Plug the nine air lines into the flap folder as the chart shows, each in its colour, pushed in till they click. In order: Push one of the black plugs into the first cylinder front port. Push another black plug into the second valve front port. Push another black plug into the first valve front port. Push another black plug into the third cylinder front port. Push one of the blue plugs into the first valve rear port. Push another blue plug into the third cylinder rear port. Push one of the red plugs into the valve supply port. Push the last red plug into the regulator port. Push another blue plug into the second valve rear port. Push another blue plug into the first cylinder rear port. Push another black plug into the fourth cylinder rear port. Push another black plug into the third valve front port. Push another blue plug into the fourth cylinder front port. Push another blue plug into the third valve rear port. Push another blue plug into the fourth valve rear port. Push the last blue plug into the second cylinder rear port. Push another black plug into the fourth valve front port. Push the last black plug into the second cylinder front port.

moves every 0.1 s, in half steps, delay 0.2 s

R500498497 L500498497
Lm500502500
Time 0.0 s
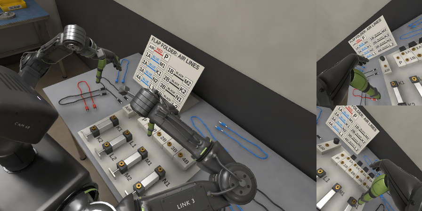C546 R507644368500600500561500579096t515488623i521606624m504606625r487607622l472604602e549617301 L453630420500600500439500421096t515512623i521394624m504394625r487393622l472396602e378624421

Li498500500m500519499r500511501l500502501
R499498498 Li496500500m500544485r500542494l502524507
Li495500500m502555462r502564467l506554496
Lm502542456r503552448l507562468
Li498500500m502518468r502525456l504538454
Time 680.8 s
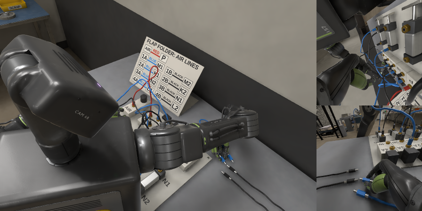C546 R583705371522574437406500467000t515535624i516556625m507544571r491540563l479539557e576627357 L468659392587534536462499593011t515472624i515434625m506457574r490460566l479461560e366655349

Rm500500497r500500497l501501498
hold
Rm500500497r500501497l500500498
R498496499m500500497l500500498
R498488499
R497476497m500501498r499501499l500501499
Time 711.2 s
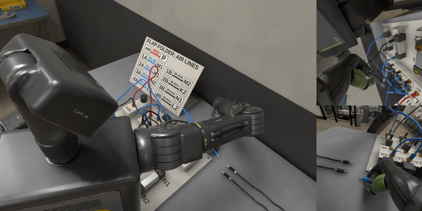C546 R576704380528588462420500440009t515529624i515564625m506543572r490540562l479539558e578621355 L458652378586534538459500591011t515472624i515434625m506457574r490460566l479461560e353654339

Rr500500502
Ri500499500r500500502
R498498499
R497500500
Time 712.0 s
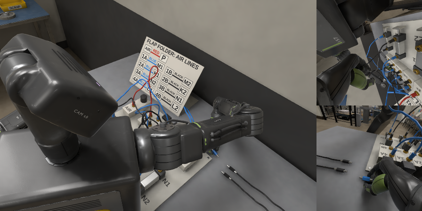C546 R576705380528588462420500440011t515529624i515565625m506543574r490540566l479539560e577622356 L458652378586534538459500591011t515472624i515434625m506457574r490460566l479461560e353654339

hold
R498498496
R497498495t500504500i500496500
hold
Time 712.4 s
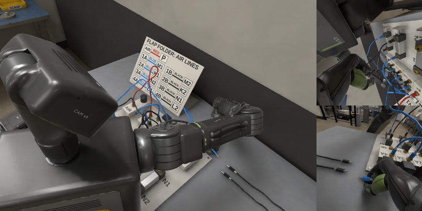C546 R576705380528588462420500440011t515529624i515565625m506543574r490540566l479539560e577622356 L458652378586534538459500591011t515472624i515434625m506457574r490460566l479461560e353654339

Rt500504500i501496500
Rt500504500i501495500
hold
Rt499500500i500499500
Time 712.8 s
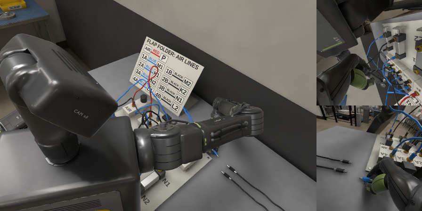C546 R576705380528588462420500440005t516532624i516561625m506543574r490540566l479539560e578622356 L458652378586534538459500591011t515472624i515434625m506457574r490460566l479461560e353654339

Rt501513496i502488496m500500499r500500499l500500499
Rt502525491i504476490m500500497r500500497l500500497
Rt503528488i505473487
Rt502520493i503481492m500500497r500500497l501500497
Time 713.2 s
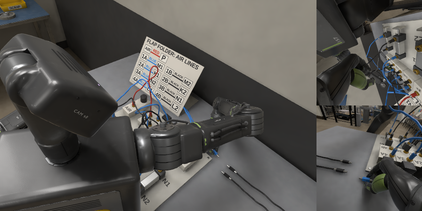C546 R576705380528588462420500440002t515534624i517558625m506543573r490540565l479539559e578622356 L458652378586534538459500591011t515472624i515434625m506457574r490460566l479461560e353654339

Rt501515495i502487495m500500497r500500497l501501497
Rm500500497
Rm500500497r500500497l500500498
Rm500500497r500501497l500500498
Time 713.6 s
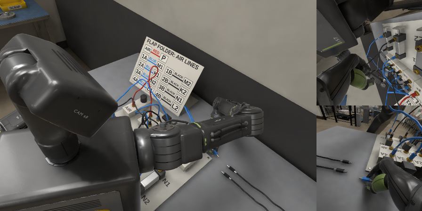C546 R576705380528588462420500440002t515534624i516557625m506544570r490540561l479540555e578622356 L458652378586534538459500591011t515472624i515434625m506457574r490460566l479461560e353654339

hold
Rm500500497r500501498l500501498
hold
R498494499m500500497r500501498
R498484499
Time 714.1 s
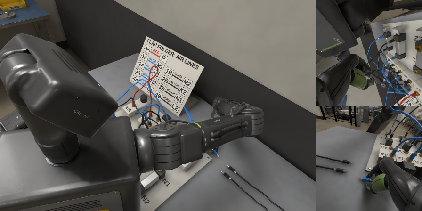C546 R576705380528588462420500440002t515534624i516557625m506544565r490541558l479540552e578622356 L458652378586534538459500591011t515472624i515434625m506457574r490460566l479461560e353654339

R500468497m500501498l500501499
R498446496r499501499
R498446496
R500470497
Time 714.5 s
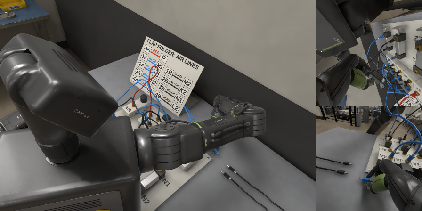C546 R576700380528588462420500440002t515534624i516557625m506545563r490542556l478541551e578620354 L459652378586534538459500591011t515472624i515434625m506457574r490460566l479461560e353654339

Rr500501500
hold
hold
R496468478506504505500 L472500505500496500500
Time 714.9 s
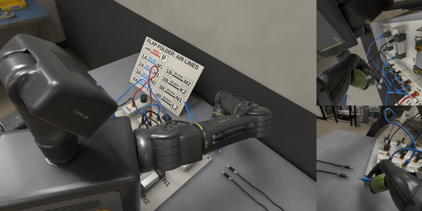C546 R576695380528588462420500440002t515534624i516557625m506545563r490543556l478542551e580617352 L458652378586534538459500591011t515472624i515434625m506457574r490460566l479461560e353654339

R493438459512508508500 L443502511500490500500
R491426450516510509500t502517494i503484494 L430500510500486500500
R484430451515512510500t502520493i503481493e521458418 L431500512500486500500
R477436456515514510500t503523491i504478491 L435504517500488500500
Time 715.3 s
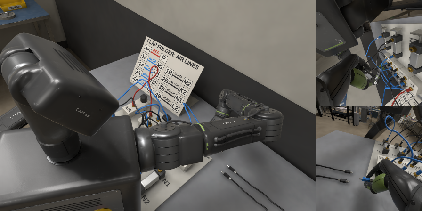C546 R575687375524591466418500443002t515534624i516557625m506545563r490543556l478542551e583612345 L451653380584534542455500589011t515472624i515434625m506457574r490460566l479461560e349653335

R469440462513516509500t503526489i505476488 L438506520500488500500
R461444463513520509500t504529487i506473486e505472422 L441512525500488500500
R452446463513522509500t504532485i506471484 L444522528500488500500
R445448465515522508500i506471485 L444524528500488500500
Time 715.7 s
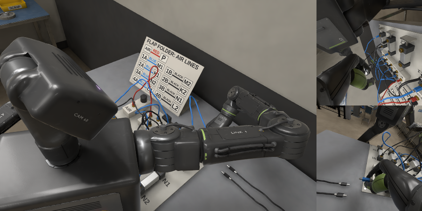C546 R569674366514596475412501453002t515534624i516557625m506545562r490543556l478542551e587603327 L437654384579534550447500585011t515472624i515434625m506457574r490460566l479461560e342651327

R447452467513520506500 L444526528500488500500
R466468478507514504500t505532485 L445524529502488501500
L451522526500488500500
Rt505529487i505474487 L470514516500492500500
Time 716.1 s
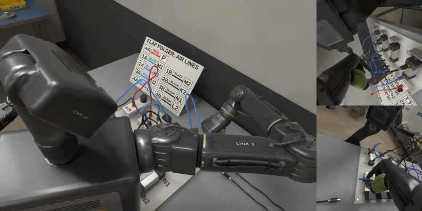C546 R558663359506598484406501467001t513535624i516557625m506545562r490543556l478542551e586598310 L424659391575534557439500579011t515472624i515434625m506457574r490460566l479461560e339650321

Rt504521492i503481492r500501499l500500499
Rt504515495i502487495
hold
L497498497
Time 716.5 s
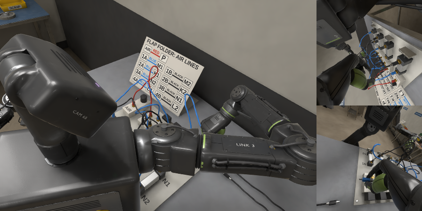C546 R558663359506598483405500468001t514535624i516557625m506545562r490543556l478542551e586598308 L419662394572534560436500577011t515472624i515434625m506457574r490460566l479461560e338650319

hold
hold
L497498497
hold
hold
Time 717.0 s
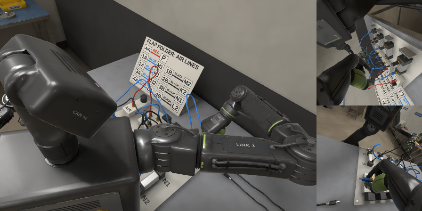C546 R558663359506598483405500468002t515534624i516557625m506545562r490544555l478542550e586598308 L419662394572534560436500577011t515472624i515434625m506457574r490460566l479461560e338650319

hold
L498500499
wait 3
R497498500
R495498506 L494498500 B499500498
R492498509500498500500 L490498502500498500500 B497499496
R489496512 L486498504 B496499494
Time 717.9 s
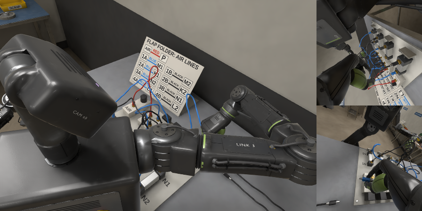C546 R558663359506598483405500468002t515534624i516557625m506545562r490544555l478542550e586598308 L419662394572534560436500577011t515472624i515434625m506457574r490460566l479461560e338650319

R487496518502496501500 L483498501500496500500 B495499493
R485498524502496501500 L479498503 B493499491
R481498529500496500500 L478498505500496500500 B492498489
R479498532501494498500 L474498507500494500500 B491498487
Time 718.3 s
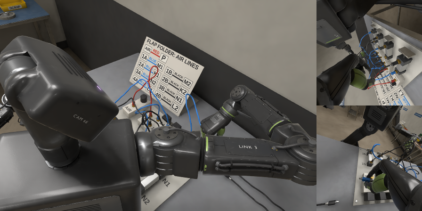C546 R557663360505598484405499467002t515534624i516557625m506545562r490544555l478542550e588599308 L418662394572534560436500577011t515472624i515434625m506457574r490460566l479461560e338649318

R477498538501494498500 L470498509500494500500 B489498486
R475498541500494500500 L467498509500494500500 B488498484
R472498542500492500500 L465498508500494500500 B488497482
R469498547500492500500 L463498509501492498500 B487497481
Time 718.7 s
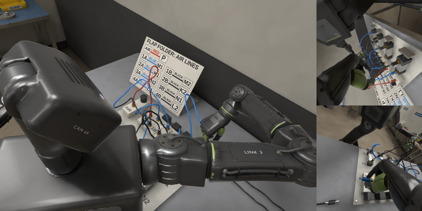C546 R557663360506598483405500467002t515534624i516557625m506545562r490544555l478542550e590602308 L418662394572534560436500577011t515472624i515434625m506457574r490460566l479461560e339648318

R467498551502492501500 L460498513501492498500 B486497481
R467498553503492500500 L459498512500492500500 B485497480
R465496554501492498500 L458498512500490500500 B484497478
R465496556500492500500 L455498513502490501500 B484497478
